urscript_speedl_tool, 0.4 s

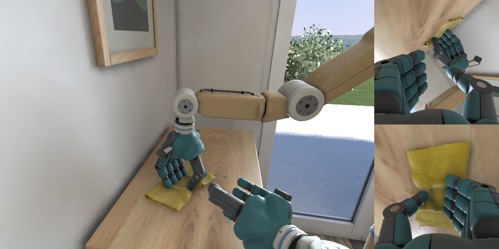R -15 441 602, -3 100 1, -80 -3 60, 36, tips 0 -33 181, 43 29 183, 14 29 183, -14 29 183, -43 29 183. L 100 371 439, -40 21 89, -80 -56 -23, 49, tips 0 39 180, 43 -36 184, 14 -36 184, -14 -36 184, -43 -36 184. Camera 1423, 0 38 93, 100 0 0

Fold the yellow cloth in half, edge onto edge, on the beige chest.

speedl(in_tool([0.000, 0.010, 0.000, 0.03, 0.01, 0.00]), a=5) # right
rq_move(162) # right
set_thumb([0.000, -0.017, -0.001]) # right
set_index([0.000, 0.018, 0.000]) # right
set_middle([0.000, 0.018, 0.000]) # right
set_ring([0.000, 0.018, 0.000]) # right
set_little([0.000, 0.015, 0.000]) # right
speedl(in_tool([0.000, 0.000, 0.000, 0.00, 0.00, 0.00]), a=5) # left
rq_move(174) # left
set_thumb([0.000, 0.000, 0.000]) # left
set_index([0.000, 0.000, 0.000]) # left
set_middle([0.000, 0.000, 0.000]) # left
set_ring([0.000, 0.000, 0.000]) # left
set_little([0.000, 0.000, 0.000]) # left
